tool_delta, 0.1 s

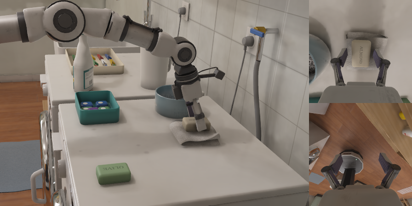R -261 493 81, 0 100 0, -47 0 -88, 96. L 152 459 1016, 30 95 6, 19 0 -98, 72. Camera 502, 2 37 93, 100 -6 0

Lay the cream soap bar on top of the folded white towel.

R500500500500500500500 L500502500
